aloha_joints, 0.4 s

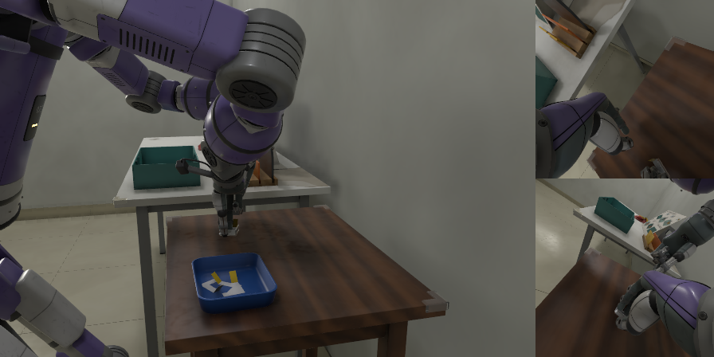R joints 99 9 -119 98 40 -31 41, 350 144 18, 0 0 -100, 21 98 0, 11, tips 15 34 124, 24 59 125, 7 60 125, -10 41 64. L joints 59 55 -47 106 62 -98 111, 403 251 73, -29 -53 -80, -17 -79 58, 1, tips 15 -35 124, 16 -58 125, 7 -44 75, -10 -40 66. Torso joints 426. Base. Camera 256 -712 331, 21 95 -23, 98 -22 0
[1.033, 0.966, -0.822, 1.856, 1.087, -1.709, 1.940, 0.01, 0.015, -0.035, 0.124, 0.016, -0.058, 0.125, 0.007, -0.044, 0.075, -0.010, -0.040, 0.066, 1.728, 0.154, -2.070, 1.719, 0.693, -0.540, 0.714, 0.11, 0.015, 0.034, 0.124, 0.024, 0.059, 0.125, 0.007, 0.060, 0.125, -0.010, 0.041, 0.064, 0.426, 0.000, 0.000, 0.000]

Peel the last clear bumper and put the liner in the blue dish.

[1.031, 0.961, -0.825, 1.862, 1.082, -1.711, 1.950, 0.01, 0.015, -0.035, 0.124, 0.016, -0.058, 0.125, 0.007, -0.043, 0.074, -0.010, -0.040, 0.066, 1.742, 0.177, -2.027, 1.784, 0.683, -0.616, 0.761, 0.11, 0.015, 0.034, 0.124, 0.024, 0.060, 0.125, 0.007, 0.060, 0.125, -0.010, 0.040, 0.065, 0.426, 0.000, 0.000, 0.000]
